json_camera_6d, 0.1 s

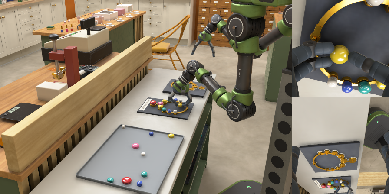R 392 -295 2174, -8 98 17, 95 13 -30, 126, tips 0 -75 146, 12 74 147, -12 74 147. L 189 51 1766, 0 91 41, -100 -2 3, 20, tips 0 19 129, 12 -17 130, -12 -18 131. Base. Camera 1608, 0 -91 -41
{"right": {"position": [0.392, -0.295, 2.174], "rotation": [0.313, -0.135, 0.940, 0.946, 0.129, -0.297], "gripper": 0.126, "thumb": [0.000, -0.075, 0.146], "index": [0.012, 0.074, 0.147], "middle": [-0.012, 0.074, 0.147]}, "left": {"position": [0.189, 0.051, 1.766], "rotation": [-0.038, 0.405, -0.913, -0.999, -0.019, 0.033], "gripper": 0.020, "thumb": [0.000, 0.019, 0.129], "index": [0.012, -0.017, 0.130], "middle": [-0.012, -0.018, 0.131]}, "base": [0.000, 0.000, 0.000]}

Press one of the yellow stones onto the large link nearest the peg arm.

{"right": {"position": [0.392, -0.295, 2.174], "rotation": [0.313, -0.135, 0.940, 0.946, 0.129, -0.297], "gripper": 0.126, "thumb": [0.000, -0.075, 0.146], "index": [0.012, 0.074, 0.147], "middle": [-0.012, 0.074, 0.147]}, "left": {"position": [0.206, 0.049, 1.772], "rotation": [0.075, 0.403, -0.912, -0.997, 0.027, -0.071], "gripper": 0.005, "thumb": [0.000, 0.017, 0.128], "index": [0.012, -0.015, 0.130], "middle": [-0.012, -0.015, 0.130]}, "base": [0.000, 0.000, 0.000]}
